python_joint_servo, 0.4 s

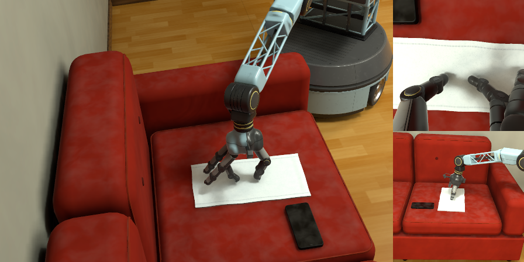R joints -14 84 -10 25 18 62 55, 1031 229 390, 14 13 -98, 66 -75 0, 43, tips 0 -35 176, 30 125 157, 0 32 178, -30 124 157. Torso joints 122. Camera 1915 838 1551, -55 -50 -67, -61 79 -9
arm.servo_j([-0.241, 1.469, -0.180, 0.437, 0.311, 1.081, 0.958])
arm.gripper.move(0.043)
arm.move_thumb(0.000, -0.035, 0.176)
arm.move_index(0.030, 0.125, 0.157)
arm.move_middle(0.000, 0.032, 0.178)
arm.move_ring(-0.030, 0.124, 0.157)
torso.move(0.122)

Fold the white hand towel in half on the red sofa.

arm.servo_j([-0.241, 1.474, -0.180, 0.433, 0.311, 1.080, 0.959])
arm.gripper.move(0.044)
arm.move_index(0.030, 0.126, 0.157)
arm.move_ring(-0.030, 0.125, 0.157)
